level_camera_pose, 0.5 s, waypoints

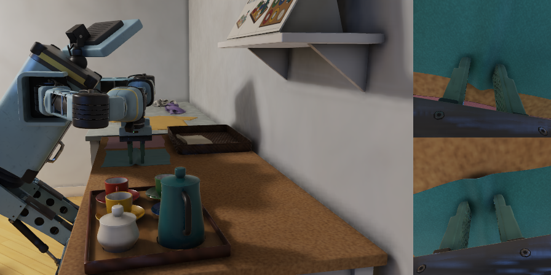R -249 364 1393, 0 100 0, -99 0 -16, 30. L -282 364 1580, 0 100 0, -99 0 -16, 29. Base. Camera 378, 0 20 98, 100 0 0
R438591598500600500401500484030 L429591645500600500401500484029 B500500500

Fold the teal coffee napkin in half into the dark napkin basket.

R438592598500600500401500484023 L430592645500600500401500484022
